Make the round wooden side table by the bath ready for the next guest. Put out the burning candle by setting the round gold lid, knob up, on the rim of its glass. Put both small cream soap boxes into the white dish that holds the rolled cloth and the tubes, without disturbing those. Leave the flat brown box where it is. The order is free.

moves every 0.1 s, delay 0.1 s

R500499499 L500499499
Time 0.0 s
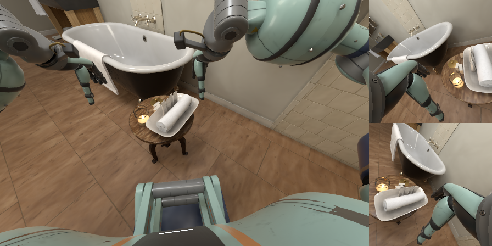C550 R511556339500600501488499599096t515488623i521606624m504606625r487607622e596522312 L425563339500600499511499401096t515512623i521394624m504394625r487393622e371552266

R503499499 L502501503501501500500t500497501i500503501m500504500r500504500
R509499498 L505505510501502500500t500493501i500507501m500507500r500507500
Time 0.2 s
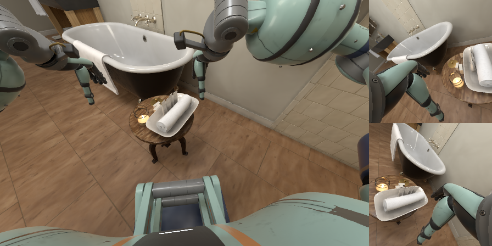C550 R511556339500600500488500599096t515488623i521606624m504606625r487607622e596522312 L425563339500600499511500401096t515512623i521394624m504394625r488393622e371552266

R516499498 L509512519502504500500t500490501i500510501m500510500r500510500
R522499498 L513518529503507501500t500489500i500510500m500511500r500510500
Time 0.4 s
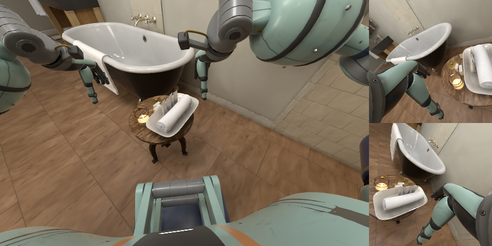C550 R514556339500600500488500599096t515488623i521606624m504606625r487607622e598522311 L426564342500600500509500400092t515507624i521400626m504399625r488399622e372553267

R526499497 L515522536504508501500t500490500i500510500m500511500r500511500
R529499497 L517523541504509500500t500490500i500510500m500511500r500511500
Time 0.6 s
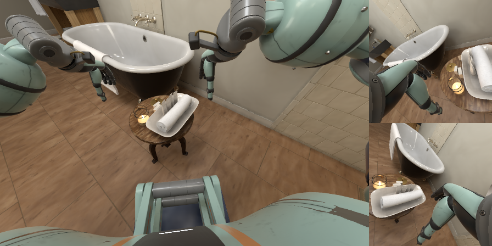C550 R519556339499600501488499599096t515488623i521606624m504606625r487607622e602523308 L429569350499600502503503400078t515500624i521407625m504406625r488406622e374555270

R529500497 L518524542505509500500t500489500i500510500m500511500r500511500
R527500498 L518525543505509501500t500489500i500510500m500511500r500511500
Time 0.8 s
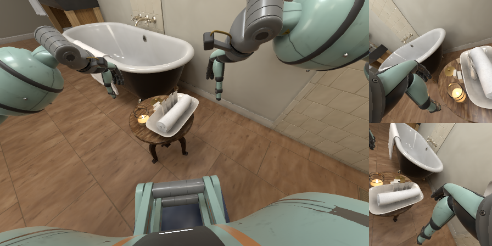C550 R525556338499600501488499599096t515488623i521606624m504606625r487607622e608524305 L433574359499600505496505400065t515494624i521413626m504413625r488413622e378558274

R521499498 L518525543505510501500t500489500i500511500m500511500r500511500
R515499498 L518525543505510500500t500490500i500511500m500511500r500511500
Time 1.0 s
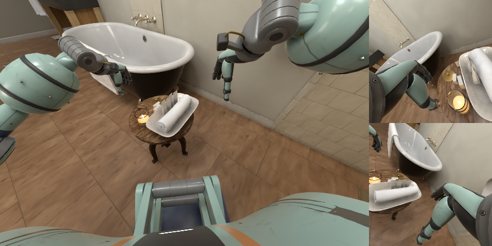C550 R531556338499600501488499599096t515488623i521606624m504606625r487607622e613525301 L437580369499600508489508401052t515487624i521420626m504420625r488420622e383561278

R508499498 L517525542506509500500t500492500i500505500m500505500r500505500
R503499499 L517525543506509501500t500498500i500504500m500504500r500504500
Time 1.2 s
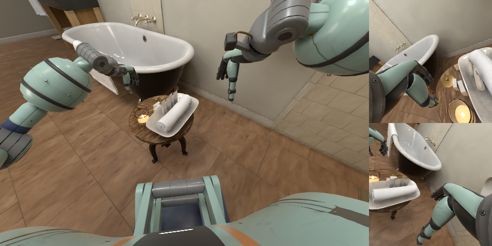C550 R533556338499600501488499599096t515488623i521606624m504606625r487607622e616526298 L440585378500599511482511402039t515481624i521427626m504427625r488427622e388563282

L518525542505509501500t500501500i500501500m500501500e534505523
L518526542505509500500t500494499i500506499m500503499e537502524
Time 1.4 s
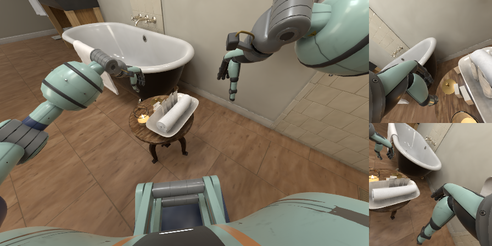C550 R534556338500600501488499599096t515488623i521606624m504606625r487607622e617526297 L444591388500599514475514404036t515479624i521428626m504428625r488428622e394565286

L516529539505508500500t500499500i500501500m500501500
L514534535505508500500t500496500i500502500m500501500
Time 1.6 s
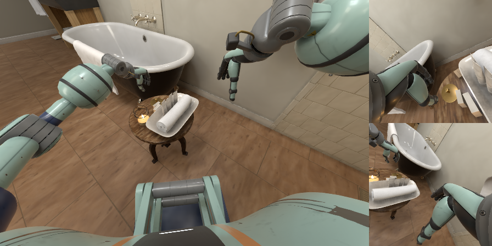C550 R534556338500600501488499599096t515488623i521606624m504606625r487607622e617526297 L448597397501599517469517406031t515477624i521431625m504430625r488429622e400565291

L512539527504506500500t500501500i500498500m500499500
L508542517503504500500m500499500
